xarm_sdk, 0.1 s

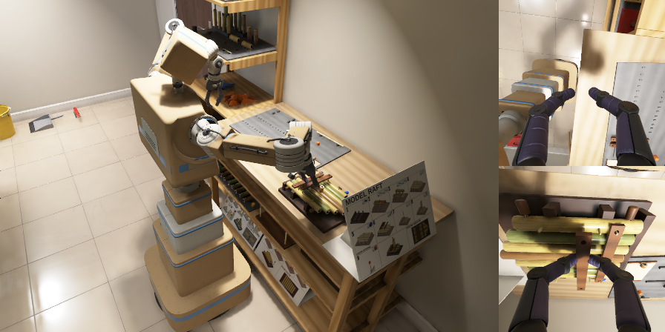R 399 -401 101, 33 2 -94, -2 100 1, 13, tips 0 -14 145, 0 16 146. L 310 289 190, -4 7 -100, 99 16 -3, 20, tips 0 19 146, 0 -18 146. Base. Camera -390 -1187 1010, 42 68 -60, 85 -53 1
right.set_servo_cartesian([399.3, -401.2, 100.6, 179.4, 19.3, -179.1])
right.set_gripper_position(87)
right.move_thumb(0.0, -13.9, 144.6)
right.move_index(0.0, 15.7, 145.6)
left.set_servo_cartesian([310.1, 289.1, 189.7, -178.5, -4.2, 99.3])
left.set_gripper_position(137)
left.move_thumb(0.0, 18.6, 145.9)
left.move_index(0.0, -18.4, 146.5)
base.move(0.0, 0.0, 0.0)

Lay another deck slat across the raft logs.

right.set_servo_cartesian([397.8, -400.7, 95.6, 178.8, 20.4, -179.9])
right.set_gripper_position(0)
right.move_thumb(0.0, 14.1, 128.1)
right.move_index(0.0, -25.7, 118.6)
left.set_servo_cartesian([310.1, 289.2, 189.6, -178.4, -4.1, 99.3])
left.set_gripper_position(136)
left.move_index(0.0, -17.9, 146.4)
